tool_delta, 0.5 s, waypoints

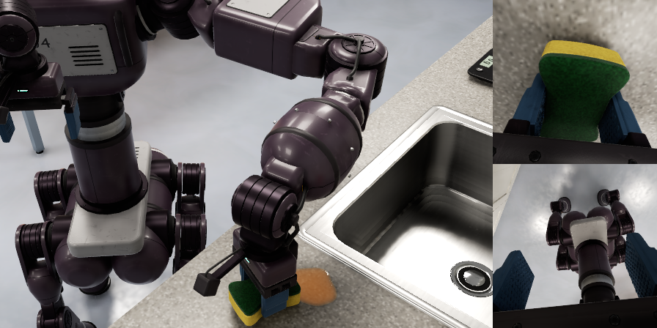R -331 523 735, 0 100 0, -100 0 -7, 94. L 18 687 540, 0 100 0, -48 0 88, 51. Camera 1633, -1 63 77, 100 1 0

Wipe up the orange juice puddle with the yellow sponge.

R500500500 L480531491499499483498
